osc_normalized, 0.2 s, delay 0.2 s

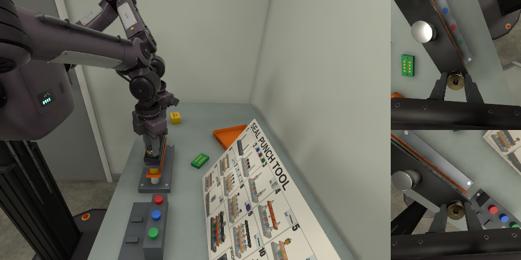R 442 -89 1018, -1 0 -100, 69 -73 0, 31. L 441 94 1019, 0 0 -100, -84 54 0, 31. Base. Camera 551 -583 1401, 4 85 -53, 100 -3 3

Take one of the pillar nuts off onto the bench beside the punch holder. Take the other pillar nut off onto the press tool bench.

[0.002, 0.002, 0.001, 0.002, 0.000, 0.663, 1.00, 0.002, 0.002, 0.001, 0.000, -0.001, 0.665, 1.00, 0.000, 0.000, 0.000]
